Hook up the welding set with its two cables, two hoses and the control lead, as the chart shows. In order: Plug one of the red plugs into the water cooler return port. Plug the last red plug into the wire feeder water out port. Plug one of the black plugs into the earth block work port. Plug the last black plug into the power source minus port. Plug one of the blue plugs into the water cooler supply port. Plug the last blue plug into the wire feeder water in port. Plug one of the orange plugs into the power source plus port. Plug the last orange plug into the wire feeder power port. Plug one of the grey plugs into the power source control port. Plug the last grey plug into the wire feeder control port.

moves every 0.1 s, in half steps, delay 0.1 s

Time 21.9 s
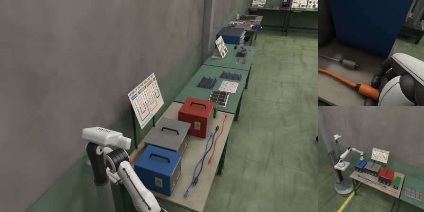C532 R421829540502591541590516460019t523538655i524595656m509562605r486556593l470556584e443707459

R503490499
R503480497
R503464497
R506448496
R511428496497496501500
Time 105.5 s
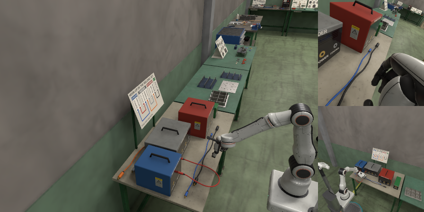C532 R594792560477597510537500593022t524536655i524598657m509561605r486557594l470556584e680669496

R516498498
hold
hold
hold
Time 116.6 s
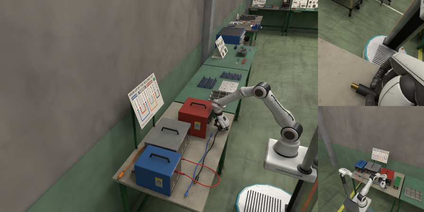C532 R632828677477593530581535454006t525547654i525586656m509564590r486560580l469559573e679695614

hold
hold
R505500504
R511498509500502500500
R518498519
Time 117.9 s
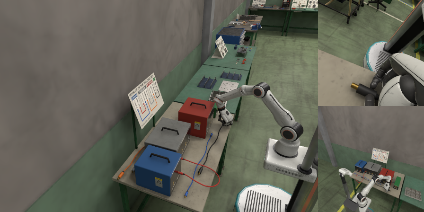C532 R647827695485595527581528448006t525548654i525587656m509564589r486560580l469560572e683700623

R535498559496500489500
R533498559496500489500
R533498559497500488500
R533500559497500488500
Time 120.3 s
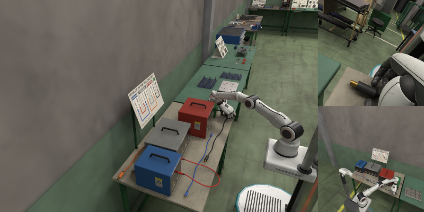C532 R663830724509598515586500449020t524538654i524595656m509563603r486557591l470555583e680737643

Rr500500503
hold
hold
R502498496498502499500
R502498495499504497500
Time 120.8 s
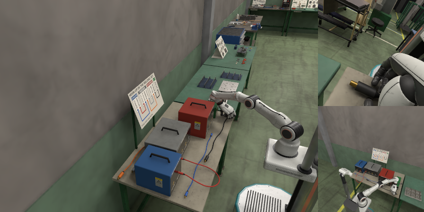C532 R664830724509598515586500449020t524538655i524595656m509562605r486557594l469556584e680737643

R504500495499504497500
R504502495499504497500
R504506495
R502506496
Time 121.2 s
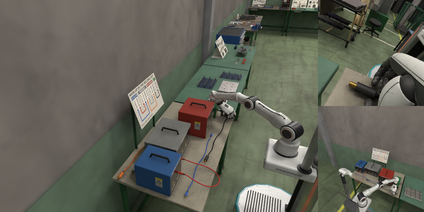C532 R664830723511598513585497447019t524538655i524595656m509562605r486557594l469556584e680740644

R502504496
R502508496
R502510496
R501498498
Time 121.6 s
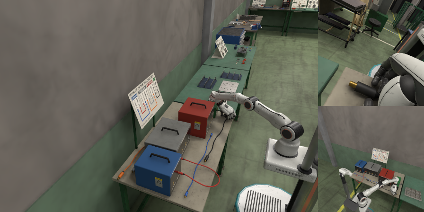C532 R664831723511598514584498446019t524538654i524595656m509562605r486557594l469556584e680741644

Rt499499501
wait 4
R502500496
Rt500503500i500498500
Rt500505500i500495500
R503500497
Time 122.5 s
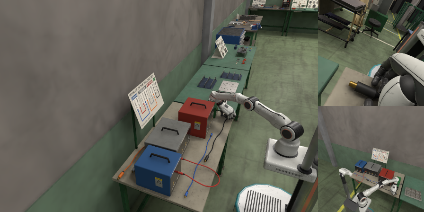C532 R664831723512598514584497446019t524538654i524595656m509562605r486557594l469556584e680741644

Ri500495500
Ri500495500
hold
Rt500502500i501495500
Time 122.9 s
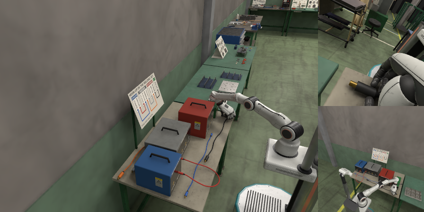C532 R664831723512598513584497446011t524543654i525589656m509562605r486557594l469556584e680741644

Rt500503501i500495500
Rt500500501i500499500
Rt501506498i501494497m500500498r500500498l501500499
Rt502514494i503486492m500500495r500500496l501501496
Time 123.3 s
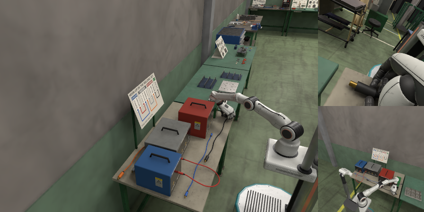C532 R664831723512598513584497446009t524544654i525586657m509562605r486557594l469556584e680741644

Rt502520491i504481489r500500496
Rm500500495r500500496l501501496
Rt502518493i503482491m500500496r500500496l501501497
Rt502513496i502486494m500500496r500500496l501501497
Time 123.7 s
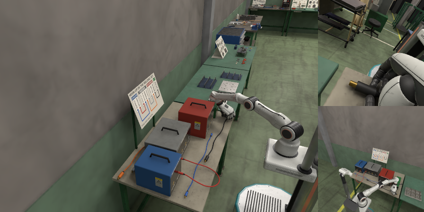C532 R664831723512598513584497446005t524546653i526584656m509562599r486557588l470557579e680741644

R501492498t501509497i501490496m500500496r500501496l500501497
R500486496503500497500t501508497i502491496m500500496r500501496l500501497
R500474496506500496500t501508497m500500496r499501496l500501497
R500466496509500495500m500500496r499501496l500501497
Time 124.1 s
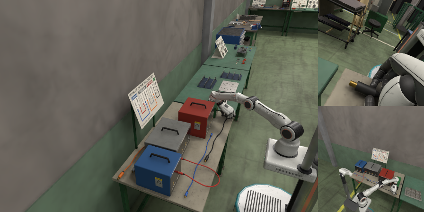C532 R664829723513598515584497446006t524545654i525585657m509562593r486558583l470558575e680740644

R500460496510500493500t501511496i502488494m500501497l500501497
R498456495512500492500t501510497i501489495m500502498r500502498l500501498
R499460493510500493500t502512496i502487494m500502498
R501470494507500494500t502514495i503485493m500501499r500502499
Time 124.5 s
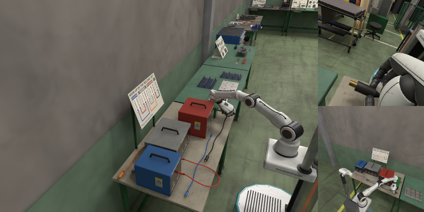C532 R664821723517596523584498446007t524545654i525584657m509563590r486559580l469560572e679732641

R502484496t502516493i503484491
Rt502518492i503482490
R503498499t502520491i504480489
Rr499501500
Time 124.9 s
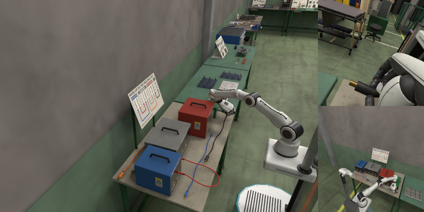C532 R664818723519595525584497446007t524546654i525584656m509564589r486560579l469560572e678729640

hold
R502496496502498501500
R502496496502492501500
R502494496500486500500
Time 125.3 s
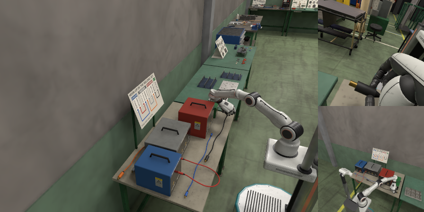C532 R664818723519595525585497448007t524546654i525584656m509564589r485561579l469560572e678728640

R502494496500482500500
R502492496502476501500
R503492493502470501500
R504492491502466501500
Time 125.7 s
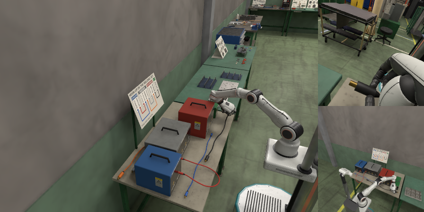C532 R664818723514595528592498462007t524546654i525584656m509564589r485561579l469560572e679721636

R505490494502464501500
R505490494500462500500
R505490494500462500500
R504492495503464499500
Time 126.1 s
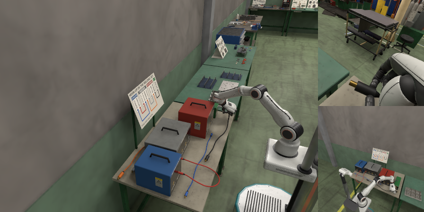C532 R665817722505595532599498489007t524546654i525584656m509564589r485561579l469560572e682707630

R504492495503464499500
R502492495502462501500
R504490495502462501500
R507490494502464501500
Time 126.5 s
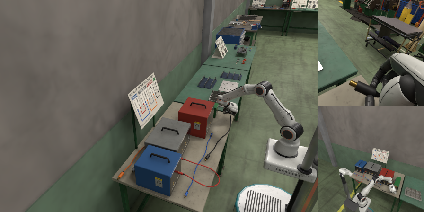C532 R664816722496594533598499517007t524546654i525584656m509564589r485561579l469560572e686698624

R506490496502464501500
R504492495502462501500
R506492496503462499500
R506492496503464499500
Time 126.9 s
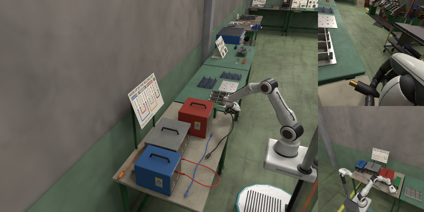C532 R665814721486594531590498545007t524546654i525584656m509564589r485561579l469560572e692690619

R505490498502464501500
R505490498502462501500
R505490498502462501500
R506492496502462501500
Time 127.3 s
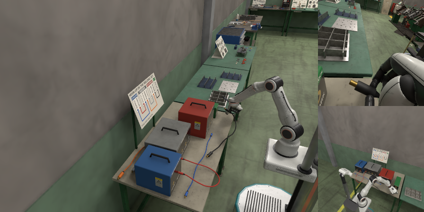C532 R665813720478594527573498568007t525546654i525584656m509564589r485561579l469560572e698684615

R505492498502464501500
R503492497502464501500
R503494497501466498500
R499498497496480489500
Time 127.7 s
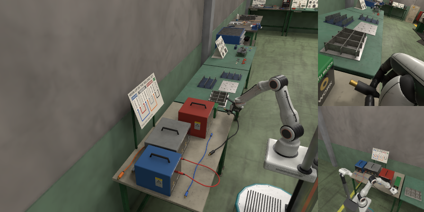C532 R665812720471594520552497585007t525546654i525584656m509564589r485561579l469560572e704681613

R495506498491494481500
R492510499489500480500
R494510499489500484500
R496504498494500489500
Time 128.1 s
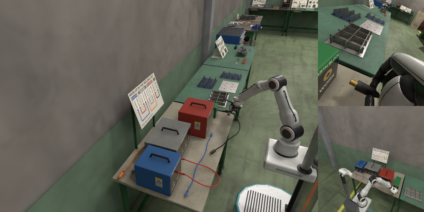C532 R664814719482598513547497588007t525546654i525584656m509564589r485561579l469560572e703682614

R499502497
hold
R502496501500498500500
hold
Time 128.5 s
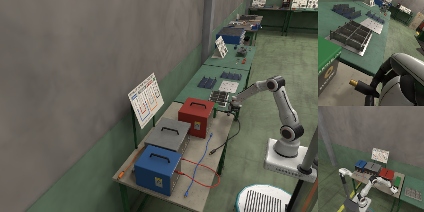C532 R664815719486598511547497588007t525546654i525584656m509564589r485561579l469560572e701683615

R501496498
hold
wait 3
R502498496
hold
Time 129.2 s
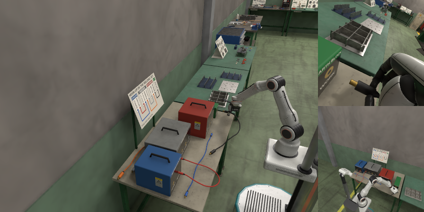C532 R664815719486598511546497589007t525546654i525584656m509564589r485561579l469560572e701683615

hold
hold
R493496501
R485496504498500499500
R475496511
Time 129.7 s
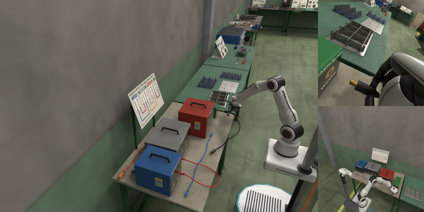C532 R663815719486598511547497588007t525546654i525584656m509564589r485561579l469560572e701683615

R467498514499498497500
R465496515499498497500
R470496513
R482496507
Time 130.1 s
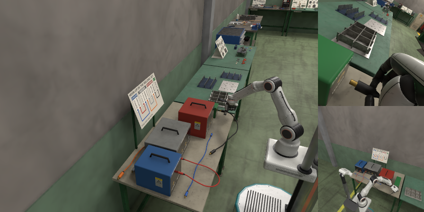C532 R656815722487599509546498589007t525546654i525584656m509564589r485561579l469560572e698686617

R492496503
hold
hold
hold
R498496499
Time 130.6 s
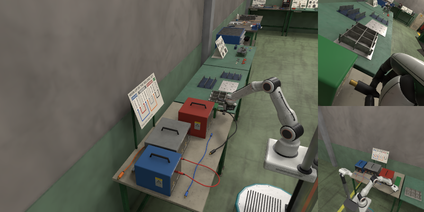C532 R654815723487599509546498589007t525546654i525584656m509564589r485561579l469560572e696687618

R496498500
R492498503501498498500
R492498503
R490496502
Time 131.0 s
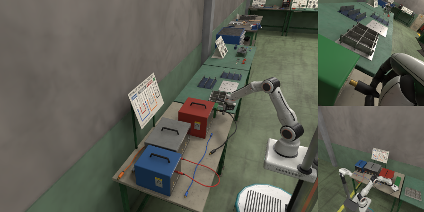C532 R653815724488599510545497589007t525546654i525584656m509564589r485561579l469560572e696688619

R490498502
R490496502
R490496502
R490496502
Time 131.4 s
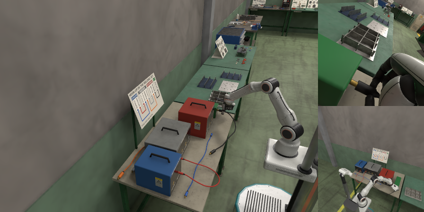C532 R651815725488599509546497589006t524546654i525584656m509564589r485561579l469560572e694689619

R501496498
hold
hold
hold
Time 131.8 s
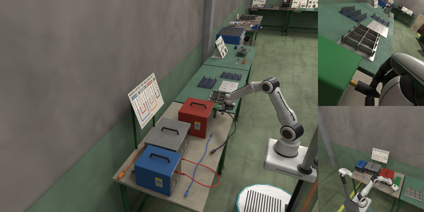C532 R651815725488599510546497589006t524546654i525584656m509564589r485561579l469560572e695689619

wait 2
R503496497
R507496494499500502500
R510496493
R509496495
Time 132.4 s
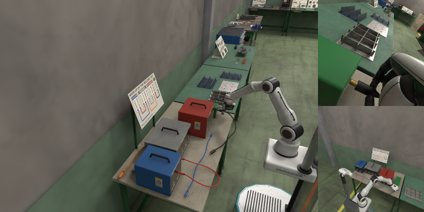C532 R652815724487599509546498589007t525546654i525584656m509564589r485561579l469560572e695688619

R506496496
hold
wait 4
R503498499
hold
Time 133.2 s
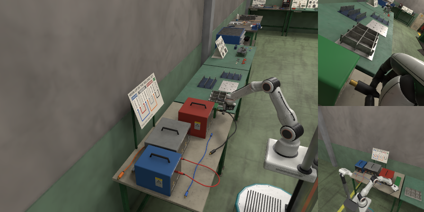C532 R653815724487599509546498589007t525546654i525584656m509564589r485561579l469560572e696688619

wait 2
R503498499
R502500501
R499502502
R495500502
R493498501
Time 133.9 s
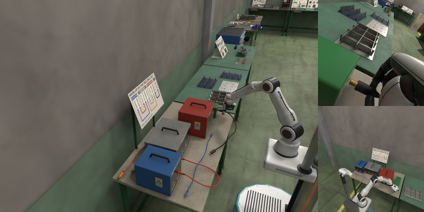C532 R653815725487599509546498589007t525546654i525584656m509564589r485561579l469560572e695688619

R493498501503500499500
R493498501
R492496503
R495496502500498500500
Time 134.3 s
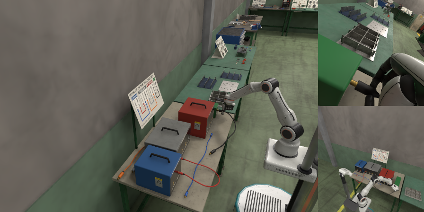C532 R651816725487599510546497589007t525546654i525584656m509564589r485561579l469560572e694689620

R497496501
R498496499
hold
hold
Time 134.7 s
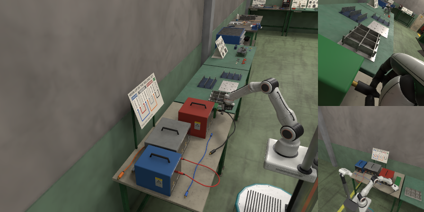C532 R650815726487599510546497589006t524546654i525584656m509564589r485561579l469560572e694690620

hold
R499494497
R496494498
R494496499
R490496502
R488496503
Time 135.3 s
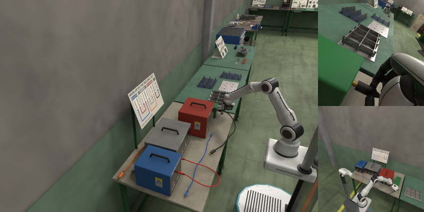C532 R650815726487599510546497589006t524546654i525584656m509564589r485561579l469560572e694690620

R488496503
R488496503
R488494503
R485496504
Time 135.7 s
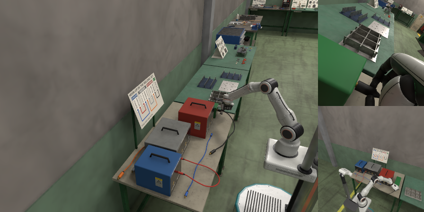C532 R649815727487599510546497589006t524546653i525584657m509564589r485561579l469560572e693691621

R482496505t504519492i504480488
R480494504
R480494506
R479494508
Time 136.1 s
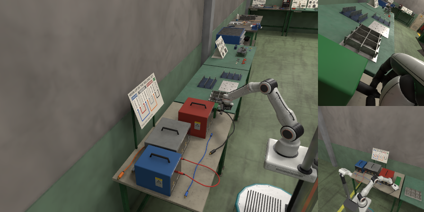C532 R648815727487599510546497589006t522546653i525584656m509564589r485561579l469560572e692691621

R482496507
hold
hold
hold
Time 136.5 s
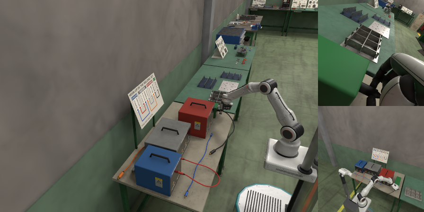C532 R647815728487599510546497589006t521546653i525584656m509564589r485561579l469560572e692692621

R488496503
R490496502
R491496500
R493496501
hold
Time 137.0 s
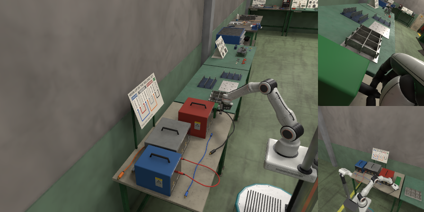C532 R647815727487599510546497589006t521546653i525584656m509564589r485561579l469560572e692692621

R493496501
hold
R494496499
R496496500
hold
R498496499t505520491i504480489
hold
R498496499
hold
R501496498
hold
hold
R503496497
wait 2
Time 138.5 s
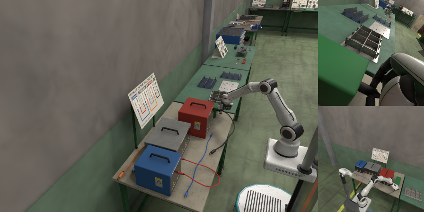C532 R647815727487599510545497589006t523546653i526584656m509564589r485561579l469560572e692691621

Rt503520492
hold
Rt502511496i502489495
Rt500501500i500499500
Rt500499500i500501500
Rt500499499i500501499
Rt500499499i500501499
Rt500498499i500502499
R501498498t500493502i499508500m500499505r500499502l500499502
